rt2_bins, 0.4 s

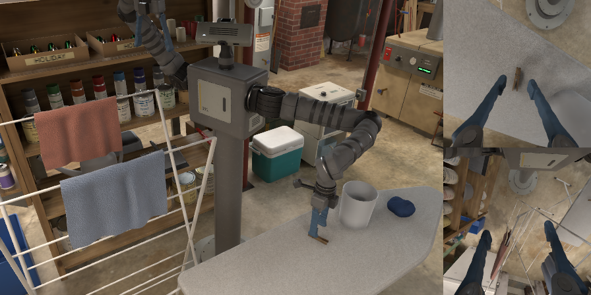R 327 -94 1451, 0 0 -100, -21 98 0, 124. L 275 594 933, 0 0 -100, -100 1 0, 50. Camera 1200 898 1832, -67 -52 -53, -62 79 0

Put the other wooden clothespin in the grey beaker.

0 128 128 128 128 128 128 0 128 128 124 128 128 128 151
